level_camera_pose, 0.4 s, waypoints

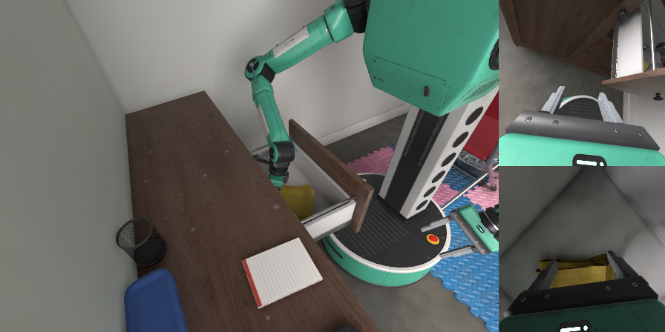R -3 729 613, -24 97 -1, 13 4 99, 98. L 439 663 333, -67 74 8, -36 -42 83, 66. Camera 1342, -8 68 73, 99 12 0
R499682403476597499513504599098 L610666333433574508464458583066

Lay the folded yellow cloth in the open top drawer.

R509658408502600499476501597098 L610666333433574508464459583066
